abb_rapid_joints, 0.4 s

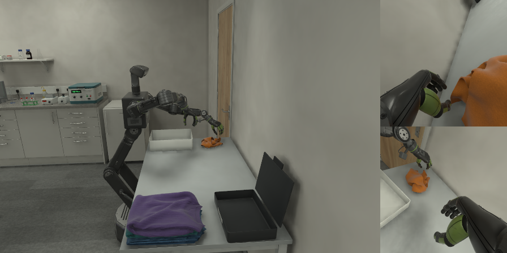R joints 119 40 -112 122 80 -65 73, 430 -99 274, -14 -1 -99, 97 22 -14, 48, tips 15 15 125, 21 78 126, 4 78 125, -12 79 122, -27 81 109. L joints 60 27 -57 50 83 -38 -47, 700 194 85, 30 -3 -95, -66 72 -23, 30, tips 16 -27 123, 21 -71 125, 4 -74 125, -13 -73 122, -27 -75 109. Torso joints 466. Base. Camera 354 -2020 852, 4 95 -30, 100 -5 -2
T_ROB_R: MoveAbsJ [119.4,39.7,-111.8,122.0,79.7,-64.8,73.2], vmax, fine, tool0;
T_ROB_R: g_MoveTo 48.3;
T_ROB_R: Set_thumb [14.7,15.1,124.8];
T_ROB_R: Set_index [20.9,78.4,125.9];
T_ROB_R: Set_middle [4.4,78.3,125.4];
T_ROB_R: Set_ring [-12.3,78.7,121.9];
T_ROB_R: Set_little [-27.5,80.8,109.3];
T_ROB_L: MoveAbsJ [59.7,27.1,-57.3,49.8,83.4,-38.2,-46.9], vmax, fine, tool0;
T_ROB_L: g_MoveTo 30.0;
T_ROB_L: Set_thumb [15.7,-27.4,123.2];
T_ROB_L: Set_index [20.8,-71.1,124.7];
T_ROB_L: Set_middle [3.9,-73.7,124.8];
T_ROB_L: Set_ring [-12.7,-72.7,121.6];
T_ROB_L: Set_little [-27.5,-74.9,109.0];
Set_torso [465.6];
Set_base [0.0,0.0,0.0];

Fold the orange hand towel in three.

T_ROB_R: g_MoveTo 48.1;
T_ROB_R: Set_thumb [14.5,14.8,124.8];
T_ROB_R: Set_index [21.0,78.3,125.9];
T_ROB_R: Set_middle [4.4,79.0,125.5];
T_ROB_R: Set_ring [-12.0,78.9,122.0];
T_ROB_R: Set_little [-27.8,80.4,109.5];
T_ROB_L: MoveAbsJ [58.7,19.2,-51.4,33.2,91.5,-37.5,-66.9], vmax, fine, tool0;
T_ROB_L: g_MoveTo 35.8;
T_ROB_L: Set_thumb [14.8,-21.5,124.2];
T_ROB_L: Set_index [20.7,-72.1,124.9];
T_ROB_L: Set_middle [3.9,-71.9,124.8];
T_ROB_L: Set_ring [-12.7,-72.6,121.6];
T_ROB_L: Set_little [-27.4,-74.7,108.9];
Set_base [0.0,0.1,0.0];
